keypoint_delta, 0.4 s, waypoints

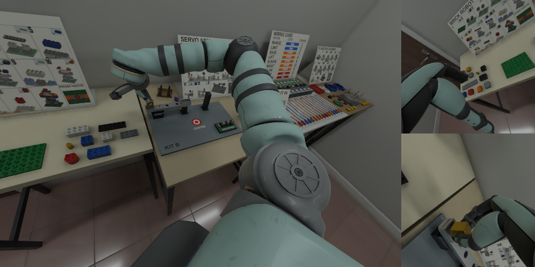R -143 363 443, 36 93 8, -48 11 87, 15, tips 13 23 104, 18 50 106, 3 51 105. L -447 160 -24, 0 100 0, 75 0 -67, 81, tips 13 10 103, 18 -89 104, 3 -90 105. Base. Head -49 41. Camera 1261, 14 75 64, 98 -19 0

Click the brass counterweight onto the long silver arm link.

R500503502494502512508499488t502517495i499487495m500495498 L500500500500500500500500500 B500500500
